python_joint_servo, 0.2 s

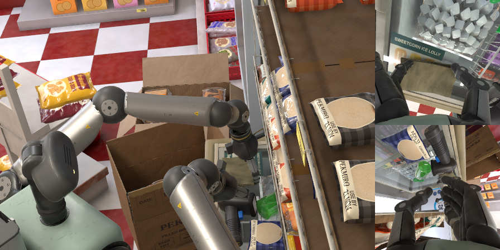R joints -11 115 66 141 -73 26 60, 416 -221 1008, 57 23 -79, -38 93 0, 19, tips 0 -19 145, 23 17 147, 0 18 147, -23 17 147. L joints 127 -16 -135 59 -48 49 -128, 645 -93 842, 16 -6 -98, -54 -84 -3, 77, tips 0 37 145, 23 -104 128, 0 -58 147, -23 -104 128. Torso joints 478. Camera -379 -1018 2109, 52 60 -61, 69 -71 -11
right.servo_j([-0.188, 2.003, 1.155, 2.455, -1.268, 0.461, 1.052])
right.gripper.move(0.019)
right.move_thumb(0.000, -0.019, 0.145)
right.move_index(0.023, 0.017, 0.147)
right.move_middle(0.000, 0.018, 0.147)
right.move_ring(-0.023, 0.017, 0.147)
left.servo_j([2.212, -0.276, -2.363, 1.037, -0.836, 0.850, -2.225])
left.gripper.move(0.077)
left.move_thumb(0.000, 0.037, 0.145)
left.move_index(0.023, -0.104, 0.128)
left.move_middle(0.000, -0.058, 0.147)
left.move_ring(-0.023, -0.104, 0.128)
torso.move(0.478)

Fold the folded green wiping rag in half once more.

right.servo_j([-0.188, 2.002, 1.154, 2.457, -1.268, 0.460, 1.053])
right.move_thumb(0.000, -0.020, 0.145)
left.servo_j([2.197, -0.276, -2.329, 1.006, -0.906, 0.842, -2.281])
left.gripper.move(0.076)
left.move_thumb(0.000, 0.038, 0.145)
left.move_index(0.023, -0.103, 0.128)
left.move_middle(0.000, -0.057, 0.147)
